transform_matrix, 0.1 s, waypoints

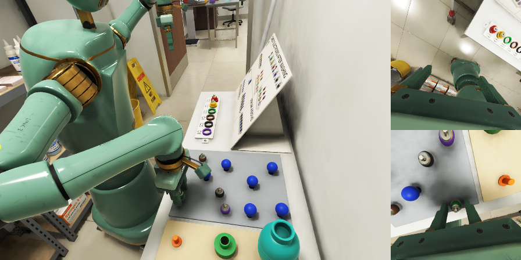R 353 -417 25, 1 0 -100, -38 -92 0, 39. L 374 226 249, 0 0 -100, 0 -100 0, 110. Camera 410 -754 489, 2 79 -61, 99 -10 -11
right matrix: 0.923 -0.385 0.006 0.353 -0.385 -0.923 -0.002 -0.417 0.006 -0.001 -1.000 0.025; gripper: 0.039
left matrix: 1.000 0.001 -0.001 0.374 0.001 -1.000 0.000 0.226 -0.001 0.000 -1.000 0.249; gripper: 0.110

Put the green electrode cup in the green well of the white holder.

right matrix: 0.923 -0.385 -0.001 0.352 -0.385 -0.923 -0.006 -0.417 0.001 0.006 -1.000 0.025; gripper: 0.014
left matrix: 1.000 0.001 -0.002 0.374 0.001 -1.000 0.000 0.227 -0.002 0.000 -1.000 0.249
